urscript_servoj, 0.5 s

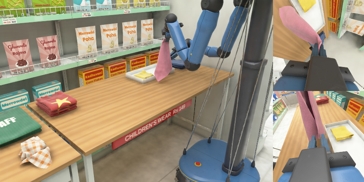R joints 4 7 93 68 -91 -81, 503 -37 982, 11 92 -37, 99 -11 2, 19. L joints -9 9 139 27 -107 77, 479 57 1139, 49 -51 -71, 57 -43 70, 7. Torso joints 737. Base. Camera -518 1423 1454, 64 -66 -40, -72 -69 -1
servoj([0.0686, 0.1215, 1.6251, 1.1900, -1.5903, -1.4125]) # right
rq_move(203) # right
servoj([-0.1530, 0.1543, 2.4222, 0.4688, -1.8733, 1.3394]) # left
rq_move(236) # left
set_torso([0.737])
set_base([0.000, 0.000, 0.0000])

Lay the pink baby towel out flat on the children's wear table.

servoj([-0.0019, 0.1246, 1.5756, 1.1948, -1.5070, -1.4427]) # right
set_base([0.000, 0.000, -0.0002])
